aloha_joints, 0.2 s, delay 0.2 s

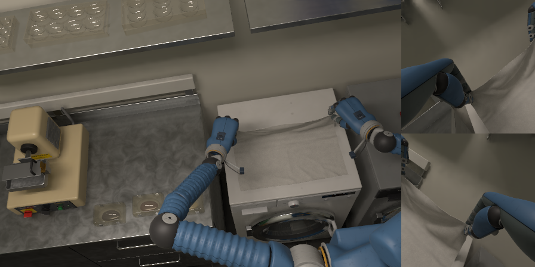R joints 58 34 109 118 6 65 -114, 728 -1 168, 49 18 -85, 80 29 53, 0, tips 25 66 199, 30 90 201, 11 72 101, -19 69 90. L joints 138 67 12 112 -46 18 -33, 725 449 169, 50 -16 -85, -80 28 -52, 0, tips 26 -60 199, 31 -84 201, 11 -72 101, -18 -69 90. Torso joints 320. Camera -227 442 1847, 50 8 -86, -9 -99 -14
[2.406, 1.174, 0.210, 1.946, -0.807, 0.311, -0.584, 0.00, 0.026, -0.060, 0.199, 0.031, -0.084, 0.201, 0.011, -0.072, 0.101, -0.018, -0.069, 0.090, 1.010, 0.586, 1.894, 2.051, 0.102, 1.132, -1.998, 0.00, 0.025, 0.066, 0.199, 0.030, 0.090, 0.201, 0.011, 0.072, 0.101, -0.019, 0.069, 0.090, 0.320]

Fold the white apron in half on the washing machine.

[2.682, 1.352, -0.078, 2.098, -0.864, 0.345, -0.709, 0.00, 0.027, -0.070, 0.196, 0.032, -0.075, 0.198, 0.011, -0.071, 0.102, -0.018, -0.069, 0.090, 0.910, 0.627, 1.857, 2.212, -0.076, 1.210, -1.933, 0.00, 0.027, 0.078, 0.195, 0.032, 0.078, 0.198, 0.011, 0.072, 0.101, -0.019, 0.069, 0.090, 0.321]
